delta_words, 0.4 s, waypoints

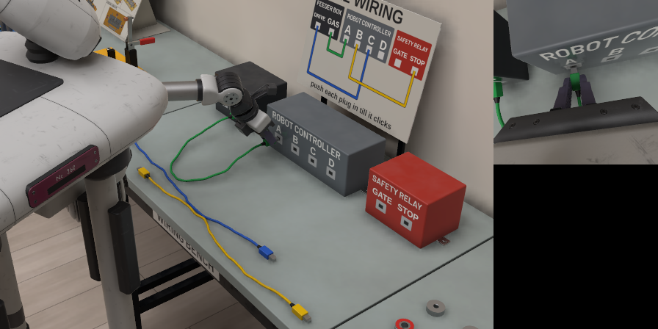R 59 990 1678, 45 82 34, 60 0 -80, 17. Base. Camera 1049, 0 54 84, 100 0 0

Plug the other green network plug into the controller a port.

R right 6 away 4 tipaway 0 close 17 B500500500
